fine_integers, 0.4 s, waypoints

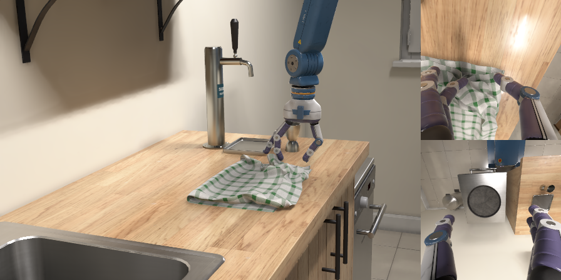R 532 -234 1334, 0 0 -100, 0 100 0, 126, tips 0 -75 146, 12 74 147, -12 74 147. L 464 315 948, 3 1 -100, -99 -13 -4, 66, tips 0 13 146, 12 -90 138, -12 -49 146. Camera 76 1709 1340, 40 -88 -23, -91 -41 -4
53224,-23371,133394,41,-31389,1,12610,0,-7488,14559,1152,7363,14674,-1151,7363,14674,46387,31512,94791,-23401,20533,-334,6595,0,1338,14574,1152,-9046,13814,-1152,-4888,14647

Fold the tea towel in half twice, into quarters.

53244,-23368,133383,40,-31390,0,12610,0,-7487,14560,1151,7360,14675,-1152,7360,14675,47750,32138,98084,-21929,22681,692,6626,0,1309,14579,1151,-8996,13829,-1151,-4933,14645
